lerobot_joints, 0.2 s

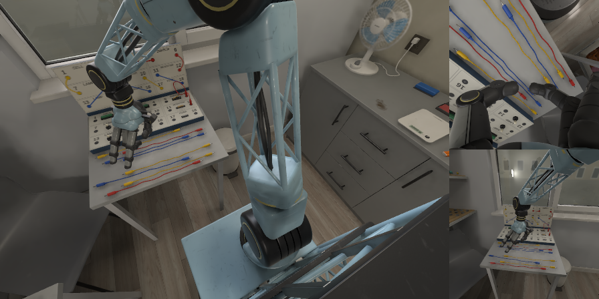R joints 2 19 31 112 -9 54 -102, 570 244 126, -4 3 -100, -70 71 5, 19, tips 0 -22 158, 30 125 157, 0 20 160, -30 125 157. Torso joints 329. Base. Camera 6 170 691, 53 -27 -80, -46 -89 0
{"j1.pos": 2.1, "j2.pos": 18.9, "j3.pos": 31.4, "j4.pos": 111.7, "j5.pos": -8.6, "j6.pos": 53.5, "j7.pos": -101.7, "grip.pos": 12, "thumb_x.pos": 0.0, "thumb_y.pos": -22.1, "thumb_z.pos": 157.8, "index_x.pos": 30.3, "index_y.pos": 124.9, "index_z.pos": 156.8, "middle_x.pos": 0.0, "middle_y.pos": 19.7, "middle_z.pos": 160.1, "ring_x.pos": -30.3, "ring_y.pos": 124.6, "ring_z.pos": 156.7, "t1.pos": 328.5, "forward.pos": 0.0, "left.pos": 0.0, "turn_left.pos": 0.0}

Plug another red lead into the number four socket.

{"j1.pos": -0.7, "j2.pos": 21.0, "j3.pos": 36.0, "j4.pos": 112.5, "j5.pos": -10.9, "j6.pos": 52.5, "j7.pos": -110.0, "grip.pos": 12, "thumb_x.pos": 0.0, "thumb_y.pos": -22.0, "thumb_z.pos": 157.9, "index_x.pos": 30.3, "index_y.pos": 124.4, "index_z.pos": 157.0, "middle_x.pos": 0.0, "middle_y.pos": 20.1, "middle_z.pos": 160.1, "ring_x.pos": -30.3, "ring_y.pos": 125.0, "ring_z.pos": 156.5, "t1.pos": 328.5, "forward.pos": 0.1, "left.pos": 0.0, "turn_left.pos": 0.0}
